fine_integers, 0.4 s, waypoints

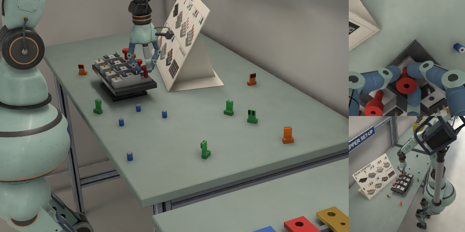R 353 4 106, 1 0 -100, -97 -26 0, 22, tips 0 -18 145, 15 0 145, -13 19 146. Base. Camera -180 -1579 724, 33 84 -43, 92 -39 -6
35290,429,10554,-24917,19092,-73,2162,0,-1788,14549,1548,33,14459,-1258,1933,14561,0,0,0

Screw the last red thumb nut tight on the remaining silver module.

35220,576,10558,-24937,19063,-69,3805,0,-2568,14647,2365,1347,14665,-2266,1396,14652,9,-27,-6
